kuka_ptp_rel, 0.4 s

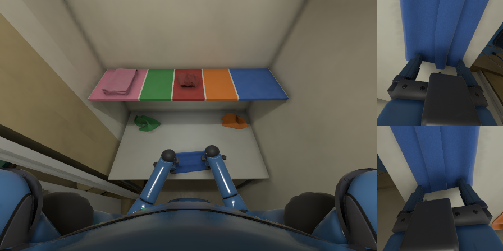R joints -17 -7 101 -2 -87 -79, 410 -122 849, 14 1 -99, 99 10 14, 88. L joints -22 -10 104 -4 -88 -62, 385 107 850, 14 1 -99, -99 -10 -14, 88. Torso joints 782. Base. Head 0 54. Camera 104 0 1698, 58 0 -81, 0 -100 0

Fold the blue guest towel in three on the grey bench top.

R: PTP_REL {A1 0.72, A2 1.68, A3 -2.72, A4 0.78, A5 -1.40, A6 -0.73}
L: PTP_REL {A1 0.77, A2 1.61, A3 -2.81, A4 1.07, A5 -1.09, A6 -0.70}
